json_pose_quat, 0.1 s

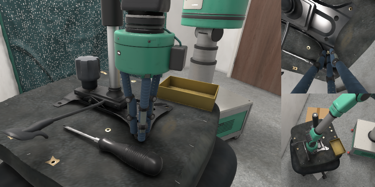R 719 539 602, 0 0 -100, -98 -20 0, 19. Camera 859 807 829, -41 -81 -43, -90 44 3
{"arm": {"position": [0.719, 0.539, 0.602], "rotation": [0.002, -0.775, 0.632, -0.002], "gripper": 0.019}}

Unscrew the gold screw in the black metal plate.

{"arm": {"position": [0.718, 0.537, 0.601], "rotation": [-0.002, -0.610, 0.792, 0.001]}}
